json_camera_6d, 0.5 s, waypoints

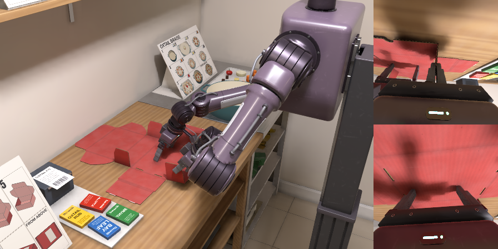R -89 105 1585, -35 72 60, -47 43 -78, 105. L -33 156 1406, -57 53 63, -46 42 -78, 2. Base. Camera 885, 2 -87 -49
{"right": {"position": [-0.089, 0.105, 1.585], "rotation": [0.812, 0.554, -0.184, -0.466, 0.426, -0.776], "gripper": 0.105}, "left": {"position": [-0.033, 0.156, 1.406], "rotation": [0.679, 0.734, 0.000, -0.459, 0.424, -0.781], "gripper": 0.002}, "base": [0.000, 0.000, 0.000]}

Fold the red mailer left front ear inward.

{"right": {"position": [-0.089, 0.113, 1.589], "rotation": [0.816, 0.548, -0.187, -0.464, 0.426, -0.776], "gripper": 0.105}, "left": {"position": [-0.052, 0.142, 1.411], "rotation": [0.810, 0.558, -0.178, -0.463, 0.424, -0.779], "gripper": 0.000}, "base": [0.000, 0.000, 0.000]}
